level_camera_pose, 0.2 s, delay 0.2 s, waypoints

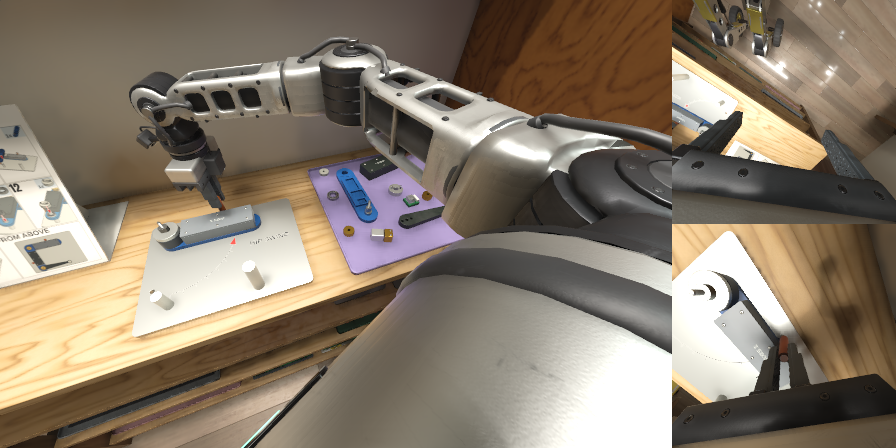R -262 358 371, 0 100 1, 1 -1 100, 13. L -404 80 -92, 0 100 0, -74 0 -67, 110. Base. Head -42 50. Camera 433, 0 77 64, 100 0 0
R434590343500600501501499600013 L399520227500600500426500433110 B500500500 E500500

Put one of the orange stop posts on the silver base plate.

R434591342500600501501499600000
